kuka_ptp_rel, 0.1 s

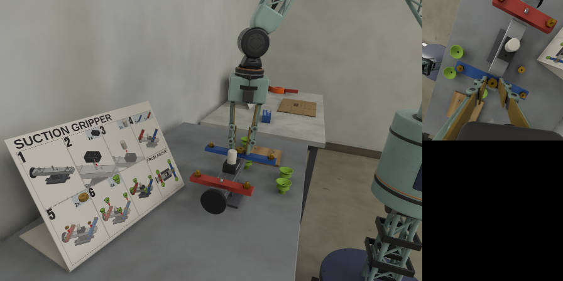R joints 67 42 112 0 25 -83, 308 -656 124, 0 0 -100, 27 -96 0, 38. Torso joints 240. Base. Camera 1178 -485 500, -88 -28 -38, -33 94 6

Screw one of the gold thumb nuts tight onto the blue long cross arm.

PTP_REL {A1 0.01, A2 0.00, A3 0.08, A4 0.05, A5 -0.13, A6 -8.23}
